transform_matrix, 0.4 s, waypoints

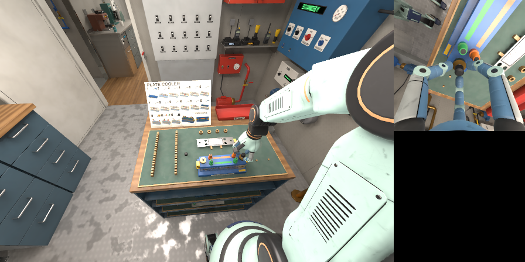R 361 -48 129, 0 0 -100, 100 1 0, 31, tips 0 -23 147, 20 12 147, -20 12 147. Base. Head -5 49. Camera 46 204 680, 66 -5 -75, -8 -100 0
matrix: -0.014 1.000 0.000 0.361 1.000 0.014 -0.003 -0.048 -0.003 0.000 -1.000 0.129; gripper: 0.031; thumb: 0.000 -0.023 0.147; index: 0.020 0.012 0.147; middle: -0.020 0.012 0.147
base: 0.000 0.000 0.000
head: -0.080 0.849

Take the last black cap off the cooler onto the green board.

gripper: 0.015; thumb: 0.000 -0.015 0.147; index: 0.013 0.008 0.147; middle: -0.012 0.007 0.147
